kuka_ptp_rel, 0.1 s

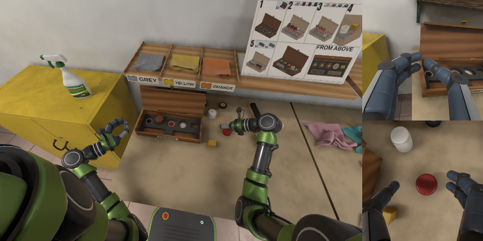R joints 10 9 113 53 -103 74, 586 -187 882, 55 16 -82, 27 -96 -1, 85, tips 0 -52 145, 12 51 147, -12 51 147. L joints 53 -13 123 90 -101 23, 467 347 966, 99 -14 -9, -14 -99 0, 4, tips 0 11 145, 12 -10 146, -12 -10 147. Torso joints 534. Base. Camera 106 10 1531, 59 9 -80, 14 -99 0

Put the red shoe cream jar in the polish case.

R: PTP_REL {A1 0.12, A2 -0.31, A3 -0.57, A4 -0.10, A5 0.46, A6 -0.77}
R: GRIP(86.0)
L: GRIP(4.4)
